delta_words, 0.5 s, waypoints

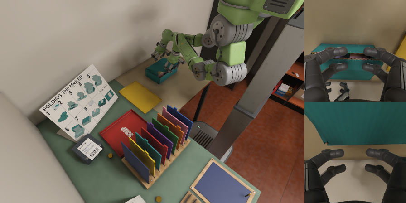R 43 810 1204, -27 93 26, -69 0 -72, 40, tips 19 -28 130, 18 28 130, -18 28 130, -18 -28 130. L 143 769 986, -11 99 10, -69 0 -72, 29, tips 19 23 131, 18 -23 130, -18 -23 131, -18 23 130. Base. Camera 1680, 0 76 65, 100 0 0

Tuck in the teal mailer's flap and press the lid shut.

R right 2 down 21 near 3 tipaway 0 open 1t500500500i500500500m500501500r500499500 L right 12 down 80 near 13 tipaway 4 tipleft 4 open 1i500500500m500498500r500501499 B500500500
